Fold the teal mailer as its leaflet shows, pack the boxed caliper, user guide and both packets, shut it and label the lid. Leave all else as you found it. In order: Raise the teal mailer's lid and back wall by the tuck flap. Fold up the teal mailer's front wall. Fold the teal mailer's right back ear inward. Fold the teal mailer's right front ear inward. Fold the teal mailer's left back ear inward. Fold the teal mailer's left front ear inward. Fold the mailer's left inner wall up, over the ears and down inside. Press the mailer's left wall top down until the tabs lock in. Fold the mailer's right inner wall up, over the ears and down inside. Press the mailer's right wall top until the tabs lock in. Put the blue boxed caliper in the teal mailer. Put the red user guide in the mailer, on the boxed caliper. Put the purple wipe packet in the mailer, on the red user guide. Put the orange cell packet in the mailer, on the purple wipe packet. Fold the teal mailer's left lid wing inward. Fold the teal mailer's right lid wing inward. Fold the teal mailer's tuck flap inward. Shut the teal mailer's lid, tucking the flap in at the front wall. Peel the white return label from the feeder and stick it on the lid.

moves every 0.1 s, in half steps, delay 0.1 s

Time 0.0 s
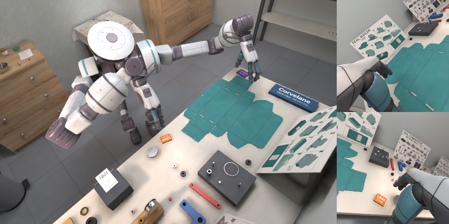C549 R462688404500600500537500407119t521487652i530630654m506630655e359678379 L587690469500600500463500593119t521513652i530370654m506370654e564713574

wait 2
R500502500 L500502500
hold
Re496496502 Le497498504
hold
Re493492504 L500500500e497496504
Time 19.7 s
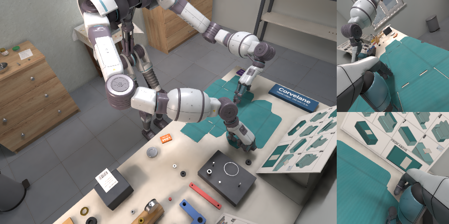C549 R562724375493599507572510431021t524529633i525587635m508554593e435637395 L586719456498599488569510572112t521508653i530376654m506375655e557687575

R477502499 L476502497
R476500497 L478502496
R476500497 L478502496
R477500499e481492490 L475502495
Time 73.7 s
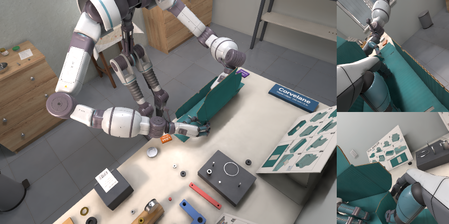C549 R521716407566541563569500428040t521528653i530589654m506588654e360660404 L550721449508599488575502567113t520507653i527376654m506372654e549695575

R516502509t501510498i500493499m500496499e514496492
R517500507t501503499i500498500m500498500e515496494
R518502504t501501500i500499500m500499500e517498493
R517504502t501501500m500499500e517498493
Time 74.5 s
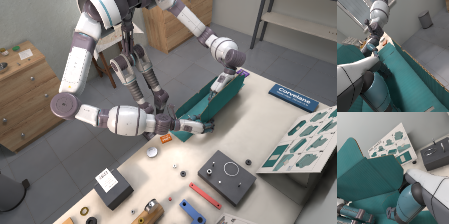C549 R528715411566541563569500428028t522536652i530583654m506585654e366659401 L550721449508599488575502567113t520507653i527376654m506372654e549695575

Rt500501500m500499500
Rt500503500i500498500m500499500 L500506500
Rt500504500m500498500
Rt500505499i500496499
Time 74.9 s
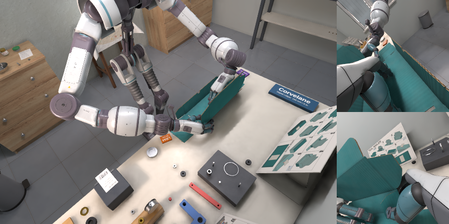C549 R527715410566541563569500428027t522536652i530583654m506584654e365659401 L550720448508599488575502567113t521507653i530377655m506372654e549695575

Rt500506499i500495499m500497500
Rt501506499i500494499
R504506503t501506499m500498500 L497518504502500499500
R508508507t501506499i500494499m500497500 L496532505504500498500
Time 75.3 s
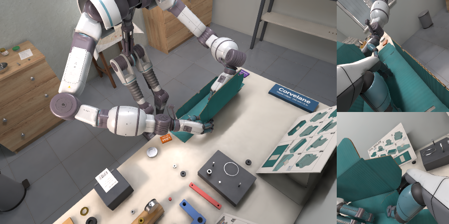C549 R527715410566541563569500428019t522540652i530580654m506581654e365659401 L550720448509599488575502567113t521507653i530377655m506372654e549695575

R506508508t500507498i500494498m500497499 L496536505
R505506504t500506498i500494498m500497499 L496536502
R501506497i500495499m500497499
R497504495t500503500m500498500
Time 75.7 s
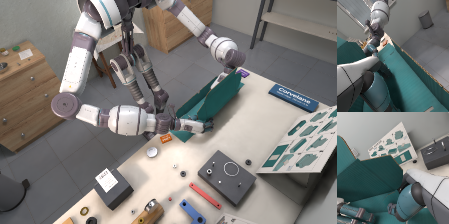C549 R528716412566541563569500428009t522547650i530575653m506577653e367659401 L549721449508599487575503567113t519508653i527377654m506372654e549695576

R492504493i499495499
R488504495t500502500m500499500
R486504491t500500499i500497499
R487502489i501498500
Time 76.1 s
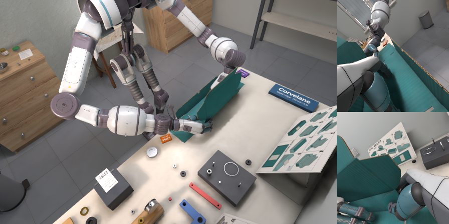C549 R526716412566541563569500428007t523548651i529576653m506575653e365660402 L549721449508599487574503567113t519508653i527377654m506372654e549696576

R486500487i501498500
R484500488i500497499m500501500
R482500483i500497498
R477500478t500501500
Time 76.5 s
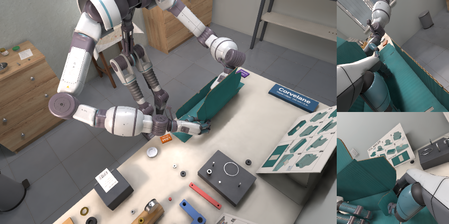C549 R523716410566541563569500428010t522547650i531579655m506577653e362661403 L549721449508599487574503567113t519508653i527377654m506372654e549696576

R470502466t500496500i500498498m500503499e471510518
R463502456t499488502i499503499m500508500e467512520
R471502463t499483503i499509500m500512501e475508516
Rt499486502m500508501e490504507
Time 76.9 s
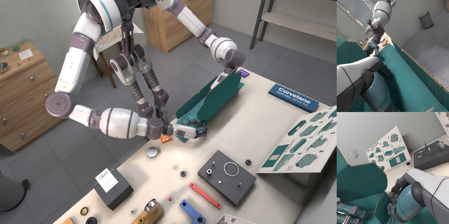C549 R517716404566541563569500428017t522543650i530580653m506581653e356662406 L549721449508599487575503567113t519508653i527377654m506372654e549695576

Rt500491501i500505501m500504501
Rt500495501
hold
hold
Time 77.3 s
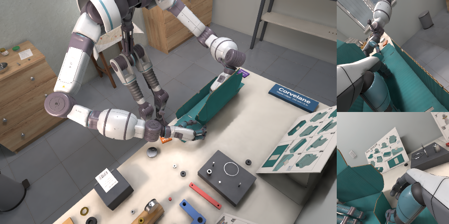C549 R515716402566541563569500428040t521528653i530589654m506589654e355663407 L549721449508599487575503567113t519508653i527377654m506372654e549695576

R502502495
R503502494
R503502494
hold
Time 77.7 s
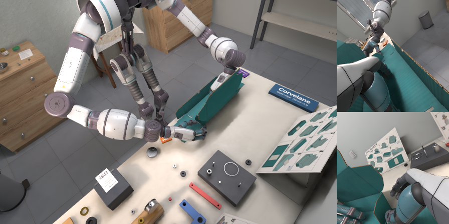C549 R515716402566541563569500428042t521527653i530589654m506589654e355663407 L549721449508599487575503567113t519508653i527377654m506372654e549695576

hold
R459502517e457494514
R417502536e420488532
R404500536e409482538
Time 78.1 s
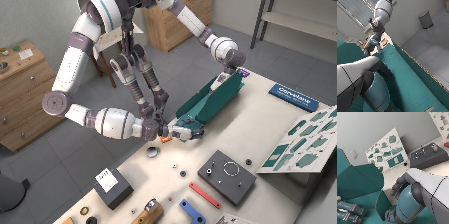C549 R510716405566541563569500428042t521527653i530589654m506589654e352662408 L549721449508599487575503567114t519508653i528377654m506372654e549695576

R414494530501498497500e420480536
R422498528
R427500525
R429502524
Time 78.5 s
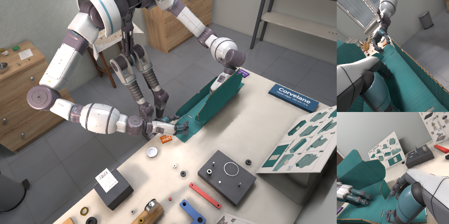C549 R491715412566541563569499428042t521527653i530589654m506589654e334658416 L549721449508599487575503567114t519508653i527377654m506372654e549696576

R435504531
R439504539
R447506549502498499500e452484537
R469508564e465496532
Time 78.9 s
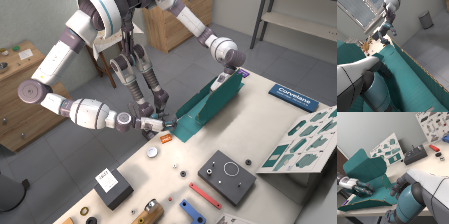C549 R477715420566541563569499428042t521527653i530589654m506589654e321655425 L549721449508599487575503567114t519508653i527377654m506372654e549696576

R496508573e481514528
R523508551e506522508
R541504517e527516483
R543506486e535512472
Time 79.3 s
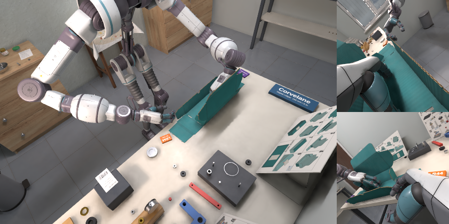C549 R477716432566540563570499428042t521527653i530589654m506589654e317656430 L549721449508599487574503567114t518508653i527377654m506372654e549695576

R539506468i500501500e534508470
R542502464e538504466
R552498470e546500459
R559498482e551500459
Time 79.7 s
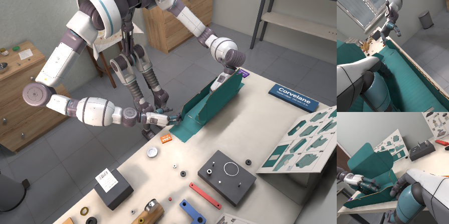C549 R486716427566540564570499429041t521527653i530588654m506589654e324658424 L549721449508599487575503567114t519508653i527377654m506372654e549696576

R561500495i500502501e553500460
R554502512e548496463
R544502522t500503500i500501501m500498500e541494467
R532504521t500502500i500499500m499500500e530494475
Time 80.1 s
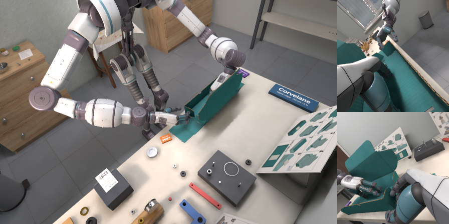C549 R497715428566540564570500429042t521527653i530590655m506589654e335659416 L549721449508599487575503567114t519508653i527377654m506372654e549695576

R523506517t500505499i500495499m500499500
R517504511t501508498i500493498m500497499
R514504509t500506499i500495499m500498499
R510504510i500498500m500499500
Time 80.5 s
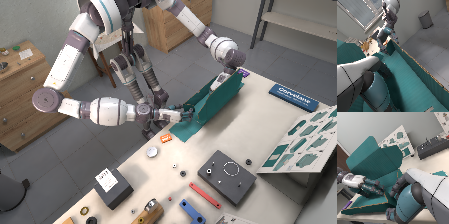C549 R502716432566540564570499428031t522534652i530584654m506587654e340659412 L549721449508599487575503567114t519508653i527377654m506372654e549696576

R510504510t500501500m500499500
R507504510t500501500i500499500
R506502511m500498500e509490491
R505502509t500502500i500498500e509490491
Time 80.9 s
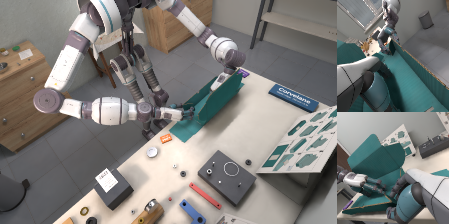C549 R503716434566540564570499428028t522536652i530583654m506586654e342659411 L549721449508599487575503567114t519508653i527377654m506372654e549696576

R504502507e504496495
R503506505m500499500e502500499
Re502500499
Rt500501500i500499500m500498500
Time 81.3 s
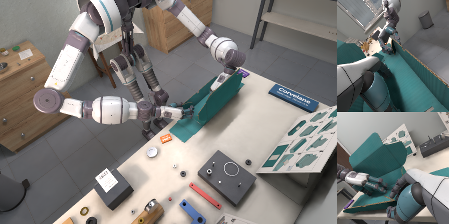C549 R503716436566540564570499428025t522537652i530581654m506585654e343658410 L549721449508599487575503567114t519508653i528377654m506372654e549695576

hold
Rt500501500i500499500
Ri500499500
hold
Rt500501500i500498500m500498500
Rt500502500
